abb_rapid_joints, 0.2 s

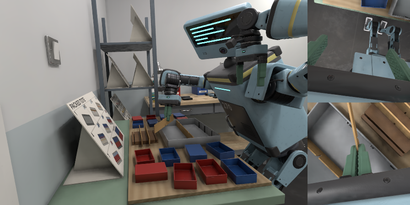R joints 128 22 -91 110 -95 68 32, 474 32 112, 23 36 -91, 85 -53 1, 2. L joints 44 116 38 137 -32 102 -121, 213 297 296, 0 0 -100, 0 -100 0, 110. Torso joints 381. Base. Camera 610 909 344, -8 -98 -16, -99 9 -5
T_ROB_R: MoveAbsJ [128.1,21.8,-91.4,109.8,-94.7,67.6,32.3], vmax, fine, tool0;
T_ROB_R: g_MoveTo 2.2;
T_ROB_L: MoveAbsJ [44.4,116.1,38.4,136.6,-31.5,102.0,-120.9], vmax, fine, tool0;
T_ROB_L: g_MoveTo 110.0;
Set_torso [380.9];
Set_base [0.0,0.0,0.0];

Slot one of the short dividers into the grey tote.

T_ROB_R: MoveAbsJ [129.7,18.8,-92.2,112.6,-98.2,70.3,47.8], vmax, fine, tool0;
T_ROB_R: g_MoveTo 0.4;
T_ROB_L: MoveAbsJ [44.4,116.0,38.4,136.6,-31.5,102.0,-120.8], vmax, fine, tool0;
Set_base [0.0,0.3,0.0];
